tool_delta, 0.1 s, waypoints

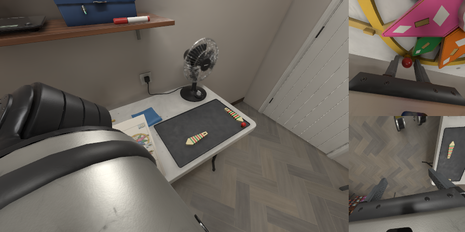R 338 132 57, 0 100 0, -66 0 75, 110. L -555 562 492, -22 91 36, -85 0 -53, 40. Base. Head 49 46. Camera 1334, 0 72 70, 100 0 0

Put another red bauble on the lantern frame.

R500500500 L500500500500500500501 B499500500 E500500
